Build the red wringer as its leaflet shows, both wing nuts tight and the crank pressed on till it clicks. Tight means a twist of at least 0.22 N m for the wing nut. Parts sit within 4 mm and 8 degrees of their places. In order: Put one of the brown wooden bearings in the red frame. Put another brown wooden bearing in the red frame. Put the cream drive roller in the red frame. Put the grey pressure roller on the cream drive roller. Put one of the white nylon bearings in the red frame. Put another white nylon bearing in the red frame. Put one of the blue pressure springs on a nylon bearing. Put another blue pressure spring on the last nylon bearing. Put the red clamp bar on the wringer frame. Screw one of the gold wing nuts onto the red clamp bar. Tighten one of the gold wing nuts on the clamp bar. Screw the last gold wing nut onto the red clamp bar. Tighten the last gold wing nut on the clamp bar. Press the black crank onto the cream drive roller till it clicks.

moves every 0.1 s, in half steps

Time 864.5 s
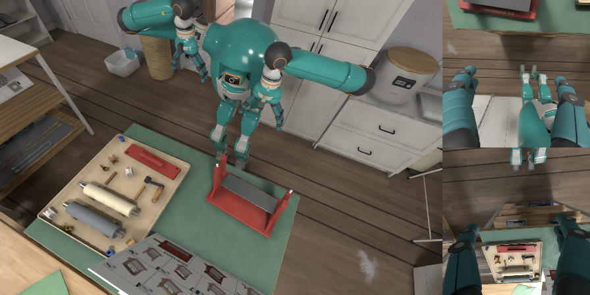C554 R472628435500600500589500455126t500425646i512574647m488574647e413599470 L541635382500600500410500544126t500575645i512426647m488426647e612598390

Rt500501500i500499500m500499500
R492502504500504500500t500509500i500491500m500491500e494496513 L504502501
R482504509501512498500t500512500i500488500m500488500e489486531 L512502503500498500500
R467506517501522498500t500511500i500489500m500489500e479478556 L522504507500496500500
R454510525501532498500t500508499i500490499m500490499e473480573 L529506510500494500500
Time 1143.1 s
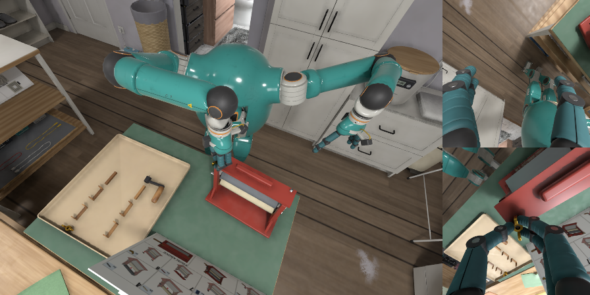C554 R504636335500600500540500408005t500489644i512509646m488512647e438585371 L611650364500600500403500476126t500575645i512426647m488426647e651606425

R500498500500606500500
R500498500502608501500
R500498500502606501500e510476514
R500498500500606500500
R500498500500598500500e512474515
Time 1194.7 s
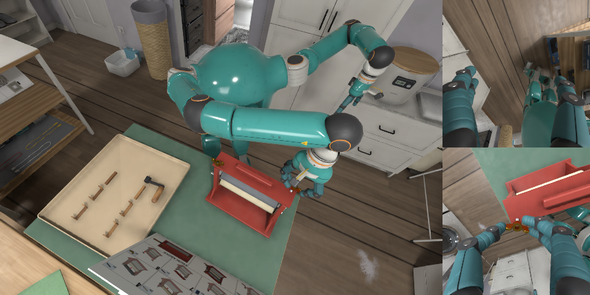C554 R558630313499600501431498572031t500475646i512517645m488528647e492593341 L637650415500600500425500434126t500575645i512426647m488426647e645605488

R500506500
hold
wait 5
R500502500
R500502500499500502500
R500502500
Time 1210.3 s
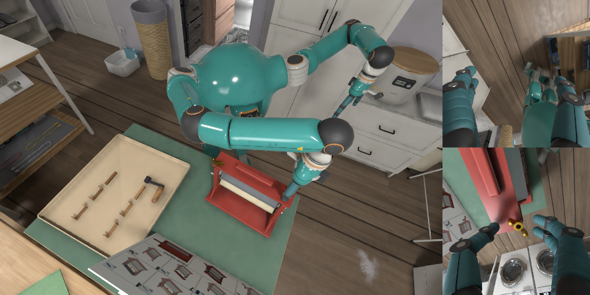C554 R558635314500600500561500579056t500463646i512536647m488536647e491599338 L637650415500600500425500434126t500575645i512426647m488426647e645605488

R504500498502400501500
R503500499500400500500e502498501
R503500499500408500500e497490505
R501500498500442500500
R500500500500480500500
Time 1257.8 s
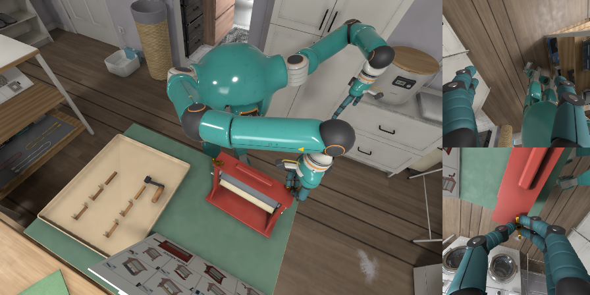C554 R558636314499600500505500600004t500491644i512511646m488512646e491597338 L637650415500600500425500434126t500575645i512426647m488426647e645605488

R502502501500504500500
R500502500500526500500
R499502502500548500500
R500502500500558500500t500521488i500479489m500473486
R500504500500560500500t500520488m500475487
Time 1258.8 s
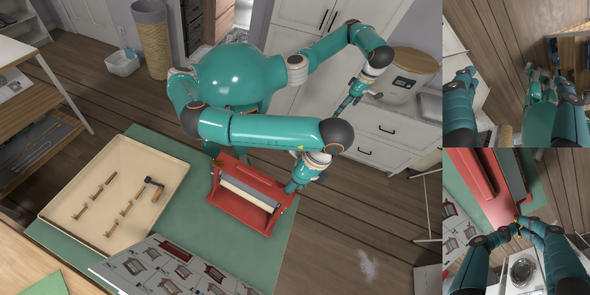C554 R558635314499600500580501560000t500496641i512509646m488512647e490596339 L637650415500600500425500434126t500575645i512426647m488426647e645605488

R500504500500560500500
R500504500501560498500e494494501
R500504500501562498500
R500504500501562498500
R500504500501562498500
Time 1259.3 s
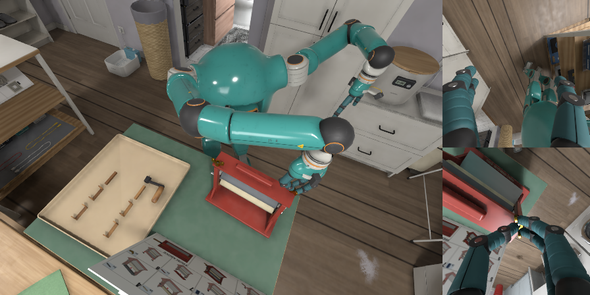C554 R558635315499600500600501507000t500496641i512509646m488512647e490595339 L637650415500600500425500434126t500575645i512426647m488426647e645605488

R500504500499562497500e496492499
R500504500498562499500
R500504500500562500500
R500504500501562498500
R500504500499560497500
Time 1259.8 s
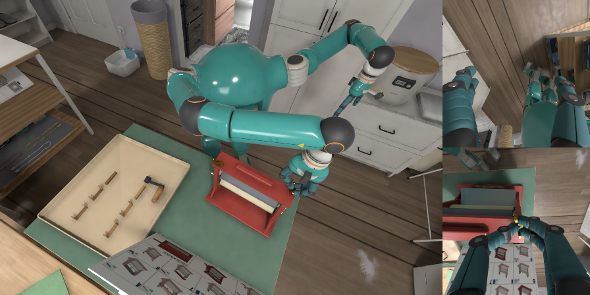C554 R558635315499600500587501451000t500496641i512509646m488512647e490593340 L637650415500600500425500434126t500575645i512426647m488426647e645605488

R500504500498560499500e496490502
R501502498498562499500
R501502498498562499500
R500502500498562499500
R500502500498560499500
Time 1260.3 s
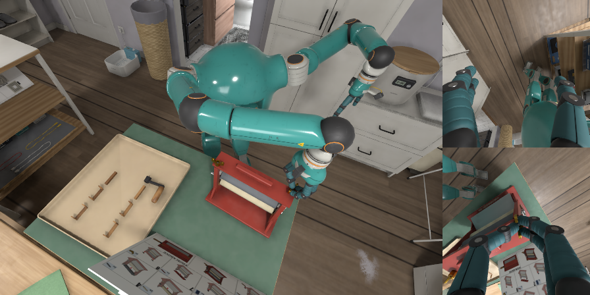C554 R558635315499600500547500412000t500496641i512509646m488513647e490591341 L637650415500600500425500434126t500575645i512426647m488426647e645604488

R501502498498560499500e499490504
R501504498498560499500
R500504500498562499500
R501504498499556502500
R500504500499534502500
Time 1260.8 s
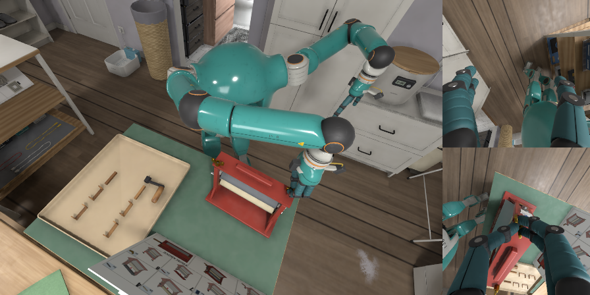C554 R559635315500600501493501400000t500496641i512509646m488512647e490590342 L637650415500600500425500434126t500575645i512426647m488426647e645604488

hold
hold
R500500500500500500500
hold
hold
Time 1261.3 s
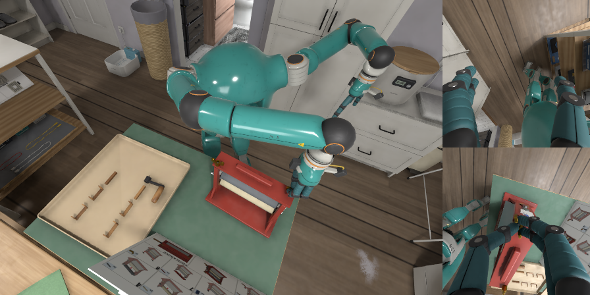C554 R559635315500600501487501401000t500496641i512509646m488513647e490590342 L637650415500600500425500434126t500575645i512426647m488426647e645604488

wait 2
Rt500513492i500487492m500482491
Rt500492501i500505499m500501498
Rt500475504i500520501m500518500
Rt500469504i500525501m500521500
Rt500470503i500521501m500520500
Rt500487501m500510500
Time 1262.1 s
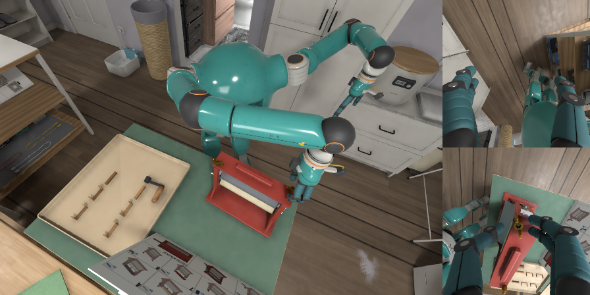C554 R559635315500600501488501401046t500467645i512531646m488531647e490590342 L637650415500600500425500434126t500575645i512426647m488426647e645604488

Rt500497500i500503500m500503500
Rt500502500
hold
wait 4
R500502500
hold
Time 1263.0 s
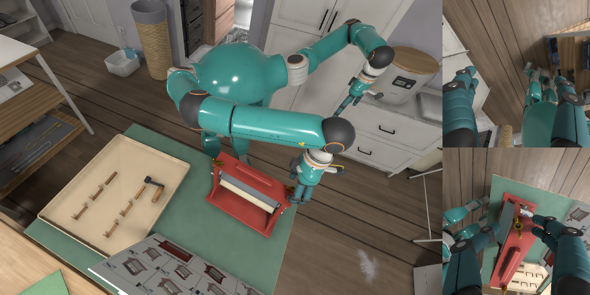C554 R559635315500600500488500401052t500464645i512534646m488534647e490590342 L637650415500600500425500434126t500575645i512426647m488426647e645604488

R500502500497500501500
hold
R500500500500500500500
R500500500500498500500
R498502499500464500500
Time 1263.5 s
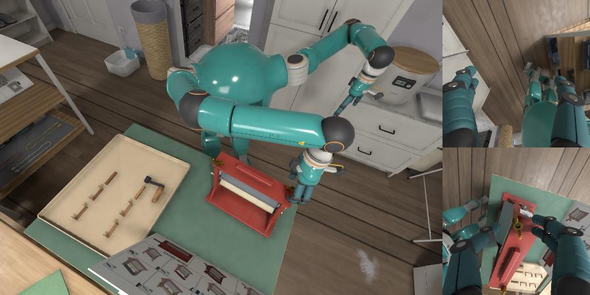C554 R559636315500600499492499400052t500464645i512534646m488534647e490589342 L637650415500600500425500434126t500575645i512426647m488426647e645604488

R497502498502422501500
R496502499502400501500
R497502501500394500500e496506495
R498500499500394500500
R498498499500394500500
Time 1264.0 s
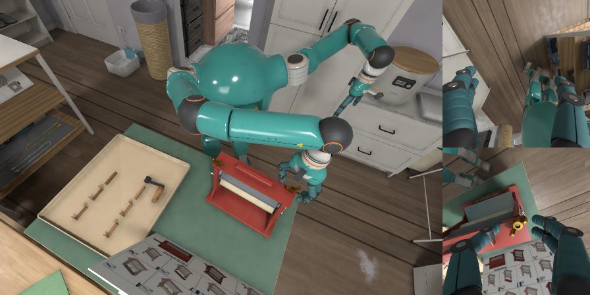C554 R558636315500600500576500435052t500464645i512534646m488534647e489592340 L637650415500600500425500434126t500575645i512426647m488426647e645604488

R498502499502394501500
R499500497502396501500e501508498
R499500497500396500500
R499500497500394500500
R499500497500394500500e505508496
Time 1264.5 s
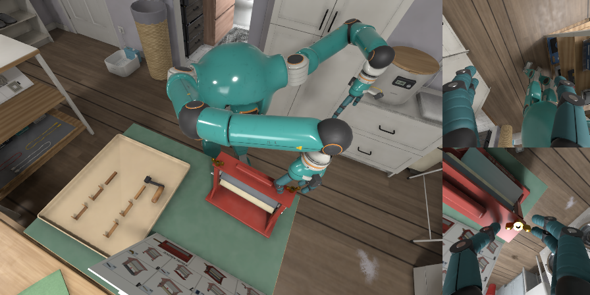C554 R558636314500600500595500530052t500464645i512534646m488534647e489596339 L637650415500600500425500434126t500575645i512426647m488426647e645604488

R502500497500396500500
R502500497500394500500
R501502498502394501500e504504501
R503500499500394500500
R503498499500398500500
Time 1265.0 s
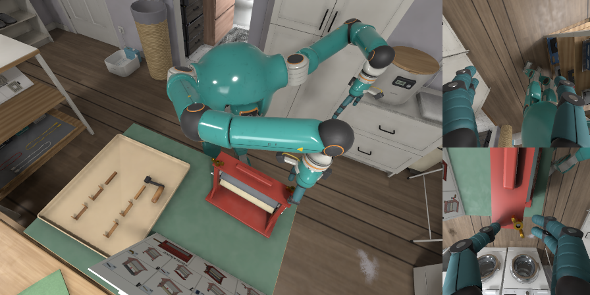C554 R558636314500600500527500596052t500464645i512534646m488534647e491597338 L637650415500600500425500434126t500575645i512426647m488426647e645604488

R503502499499432502500
R501500498500472500500
R500500500500494500500
hold
Rt500502500i500498500m500497500
Rt500505500i500495500m500495500
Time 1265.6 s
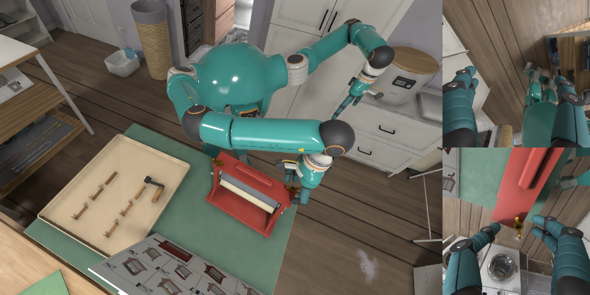C554 R559636314499600500505500600051t500465645i512533646m488533647e491598338 L637650415500600500425500434126t500575645i512426647m488426647e645604488

Rm500495500
Rt500505500i500495500m500495500
Rt500505500i500495500m500495500
Rt500505500m500495500
Rt500505500i500496500m500495500
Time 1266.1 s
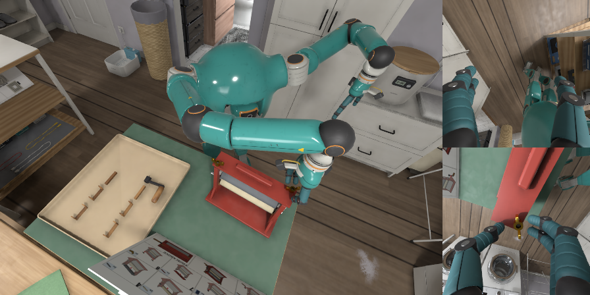C554 R559636314499600500505500600037t500472645i512526646m488526647e491598338 L637650415500600500425500434126t500575645i512426647m488426647e645604488

Rt500505500i500496500m500495500
Rt500505500i500496500m500495500
Rt500505500i500496500m500495500
Rt500505500i500496500m500495500
Rt500505500i500496500m500495500
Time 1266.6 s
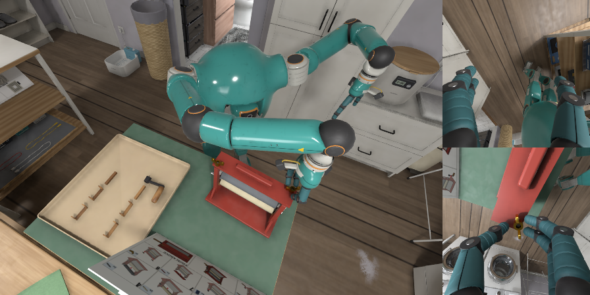C554 R559636314499600500505500600023t500480645i512521646m488519647e491598338 L637650415500600500425500434126t500575645i512426647m488426647e645604488

Rt500505500i500496500m500495500
Rt500505500i500496500m500495500
Rt500505500i500496500m500495500
Rt500505500i500496500m500499500
Rt500505500i500496500
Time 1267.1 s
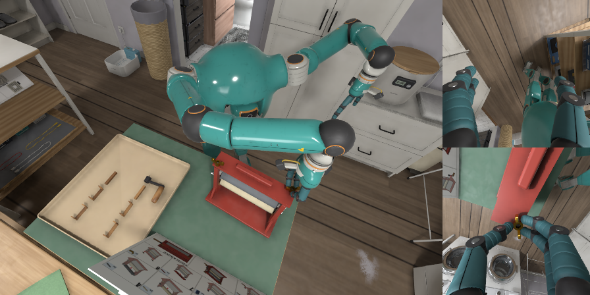C554 R559636314499600500505500600011t500487646i512515646m488514647e491598338 L637650415500600500425500434126t500575645i512426647m488426647e645604488

Rt500500499i500496500
Rt500503499i500499500m500496499
Rt500515493i500490496m500487495
Rt500523488i500484492m500481491
Ri500484493
Rt500521489m500481492
Ri500486494
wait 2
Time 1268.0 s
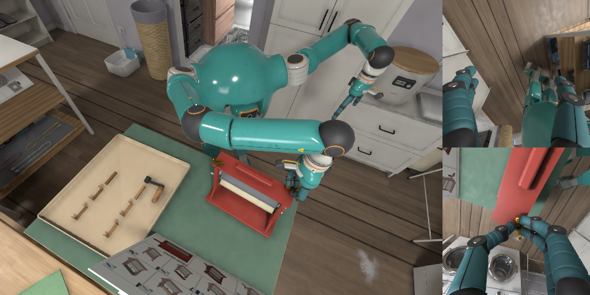C554 R558636314499600500505500600005t500490645i512511645m488513647e491599338 L637650415500600500425500434126t500575645i512426647m488426647e645604488

R500498500500526500500
R499500502500550500500
R499500502500560500500t500523487i500484493m500479490e496490502
R501500503500560500500t500522488i500485494
R501500503500560500500t500520490i500488495m500481492
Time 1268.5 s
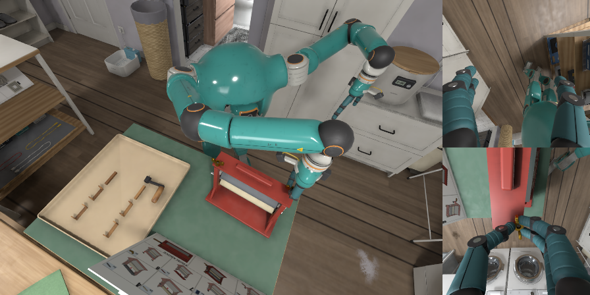C554 R558636314499600500545500589005t500490645i512511645m488513647e490597338 L637650415500600500425500434126t500575645i512426647m488426647e645604488

R501500503500560500500t500522488i500487494m500480491
R502500501500560500500t500524486i500484492m500478489
R502500501500560500500t500522488i500487494m500480491
R502500501498560499500t500524486i500485493m500478489
R502498501498560499500t500527484i500482492m500476488e496490502
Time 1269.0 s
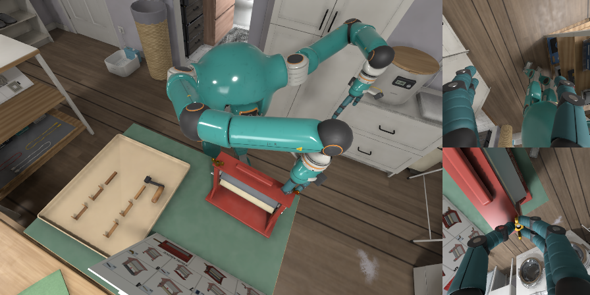C554 R558636314500600500586500550005t500490645i512510645m488513647e490597338 L637650415500600500425500434126t500575645i512426647m488426647e645604488

R502498501500560500500t500528483i500481491m500475487
R502498501500560500500
R502498501500560500500i500482491
R502498501500560500500e499490504
R502498501498562499500
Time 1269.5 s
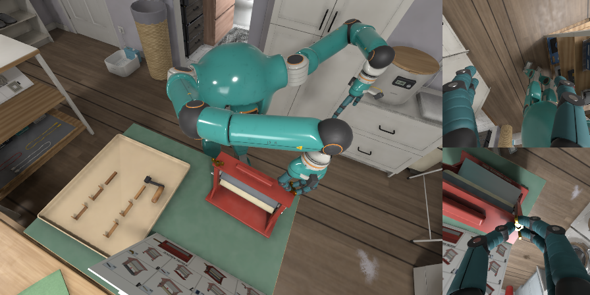C554 R558636315499600500600501496004t500490645i512510645m488513647e490595339 L637650415500600500425500434126t500575645i512426647m488426647e645605488

R502498501498562499500
R501498498500560500500
R501498498500560500500
R501498498500560500500e498488506
R501500498498558499500
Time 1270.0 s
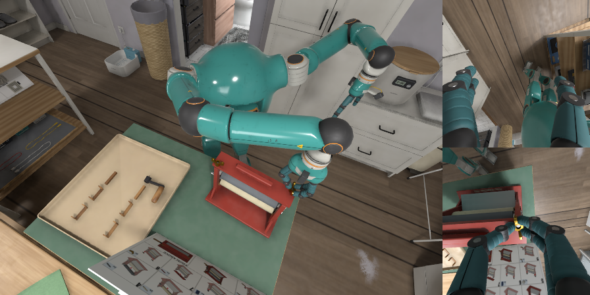C554 R558636315499600500582501442004t500490645i512509645m488513647e490593340 L637650415500600500425500434126t500575645i512426647m488426647e645604488

R501500498498544499500i500484492m500473487
R499500497500530500500
R500500500500498500500m500472485
hold
Rt500521487i500483491m500474487
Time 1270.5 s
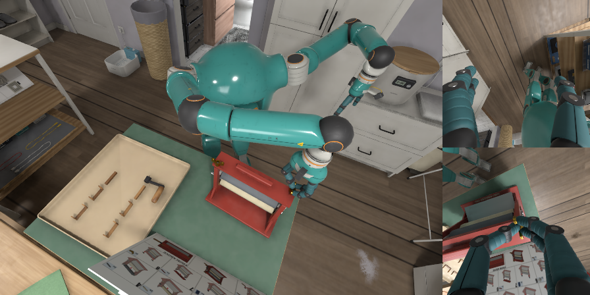C554 R558635315500600500571500429000t500497641i512508645m488514647e490592340 L637650415500600500425500434126t500575645i512426647m488426647e645604488

hold
hold
R499506497500500500500
R499506497500504500500
R498506499498506499500
R498506499497506501500
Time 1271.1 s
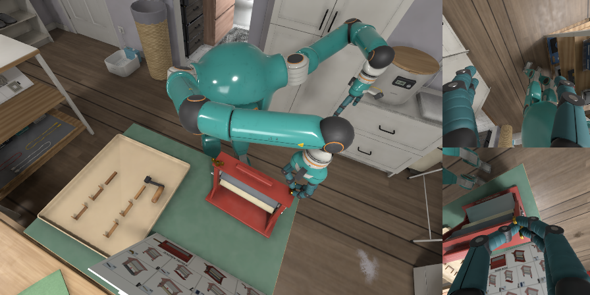C554 R558635315500600500568500427000t500497641i512507644m488514647e490592340 L637650415500600500425500434126t500575645i512426647m488426647e645604488

R498506499499506502500
R499506497500506500500
R498506499498506499500
R498506499498506499500
R498506499500506500500
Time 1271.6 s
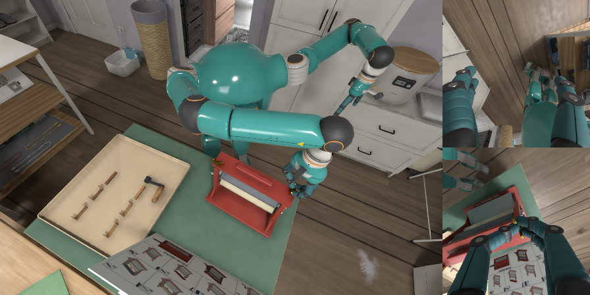C554 R558635315500600500564500423000t500497641i512507644m488515648e490592340 L637650415500600500425500434126t500575645i512426647m488426647e645604488

R499506497500506500500
R499506497500506500500
hold
R498506499498504499500
hold
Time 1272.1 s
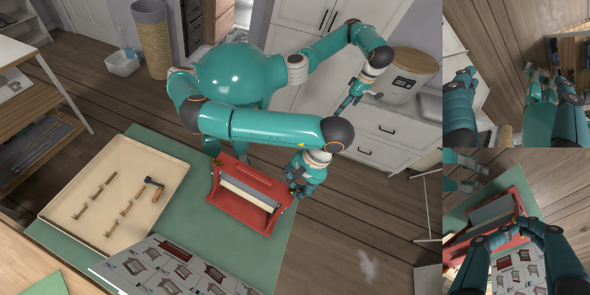C554 R558635315500600500561500421000t500497642i512507644m488515648e490592340 L637650415500600500425500434126t500575645i512426647m488426647e645604488

R498506499500504500500
hold
hold
R498506499498504499500
R498506499498506499500
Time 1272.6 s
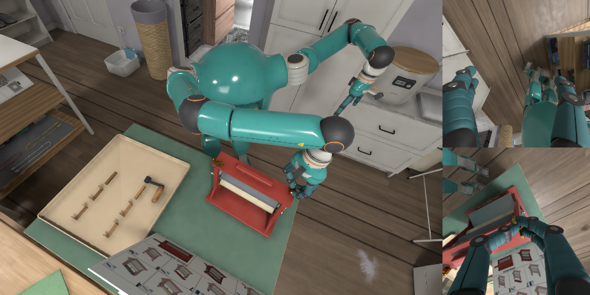C554 R558635315500600500559500419000t500497642i512507644m488515648e490592340 L637650415500600500425500434126t500575645i512426647m488426647e645604488

R498506499500508500500
R498506499500508500500
hold
hold
R498506499500504500500
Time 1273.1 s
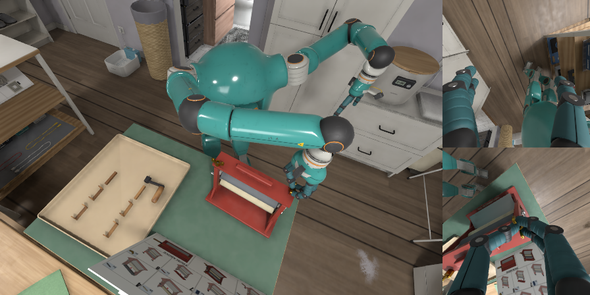C554 R558635315500600500556500417000t500497642i512507644m488515648e490592340 L637650415500600500425500434126t500575645i512426647m488426647e645604488

R498506499499506502500
R498506499499506502500
R498506499498506499500
hold
hold
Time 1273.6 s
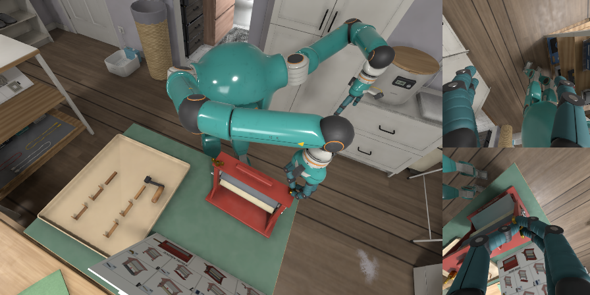C554 R558635315500600500553500415000t500497642i512507644m488516648e490592340 L637650415500600500425500434126t500575645i512426647m488426647e645604488

R498506499500504500500
R498506499500506500500
R498506499500506500500
hold
R498506499500504500500
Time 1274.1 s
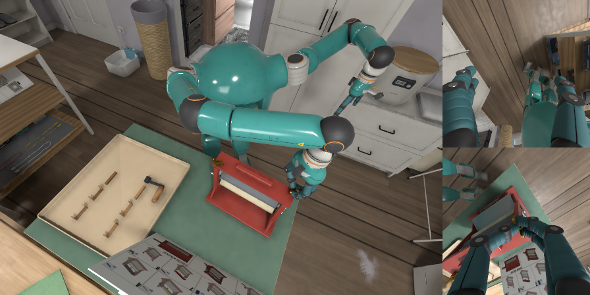C554 R558635315500600500550500413000t500497642i512507644m488516648e490592340 L637650415500600500425500434126t500575645i512426647m488426647e645604488

hold
hold
hold
R498506499498504499500
R498506499498506499500
R498506499500506500500
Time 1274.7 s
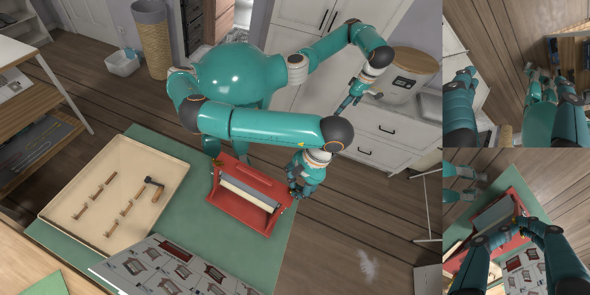C554 R559635315500600500548500412000t500497642i512507644m488516648e490592340 L637650415500600500425500434126t500575645i512426647m488426647e645604488

hold
R499506497499504502500
hold
R498506499498502499500
hold
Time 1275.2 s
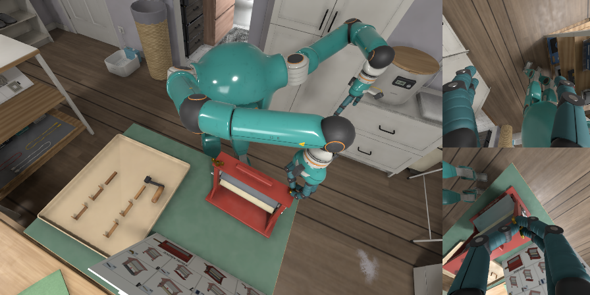C554 R559635315500600500546500411000t500496642i512506644m488516648e490592340 L637650415500600500425500434126t500575645i512426647m488426647e645604488

hold
hold
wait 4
R499506497500504500500
R499506497500508500500
R498506499500508500500
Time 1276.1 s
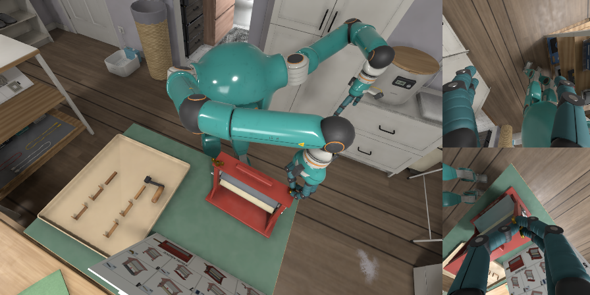C554 R559635315500600500544500410000t500496642i512506644m488516648e490592340 L637650415500600500425500434126t500575645i512426647m488426647e645604488

R498506499498508499500
R498506499498508499500
R498506499500508500500e499492502
R498506499500510500500e499494502
R498506499499510502500
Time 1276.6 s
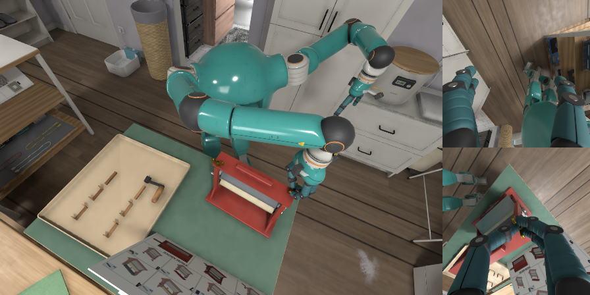C554 R559635315500600500538500408000t500496642i512506644m488516648e490591341 L637650415500600500425500434126t500575645i512426647m488426647e645604488

hold
hold
R500500500500500500500
hold
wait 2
Rt500519489i500487493m500475489
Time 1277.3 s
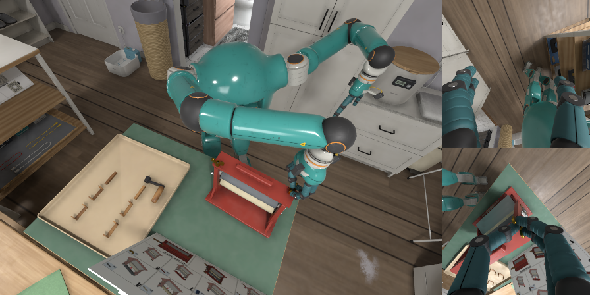C554 R559635315499600501538501408000t500496642i512506644m488516648e491591341 L637650415500600500425500434126t500575645i512426647m488426647e645604488

Rt500508496i500494497m500489496
Rt500499500i500501500m500501500
Rt500498500i500502500m500502500
Rt500496500i500503500m500503500
Rt500495501i500504500m500503500
Rt500484503i500512501m500508499
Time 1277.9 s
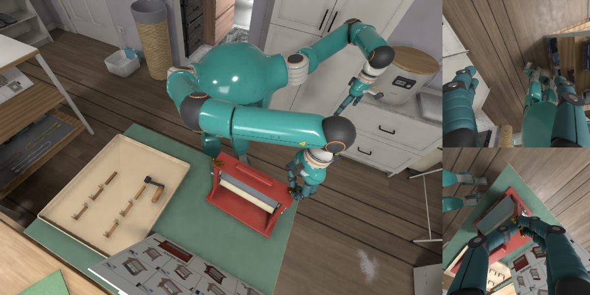C554 R559635315499600500537501407002t500495641i512509644m488519648e491591341 L637650415500600500425500434126t500575645i512426647m488426647e645604488

Rt500473503i500518501m500512498
Rt500474502i500516501m500509498
Rt500488501i500510501m500504499
Rt500498501i500505501
hold
